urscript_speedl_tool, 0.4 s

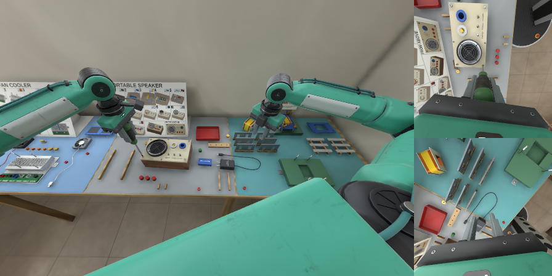R 222 429 397, 0 100 -1, 64 0 -77, 30. L -294 394 355, 1 100 0, -22 0 -98, 29. Base. Head -20 49. Camera 618, 0 75 66, 100 0 0

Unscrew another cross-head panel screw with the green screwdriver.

speedl(in_tool([0.000, 0.000, 0.000, 0.00, 0.00, 0.00]), a=5) # right
rq_move(186) # right
speedl(in_tool([0.000, -0.006, 0.000, 0.04, -0.01, -2.17]), a=5) # left
rq_move(255) # left
set_base([0.000, 0.000, 0.000])
set_head([0.00, 0.00])
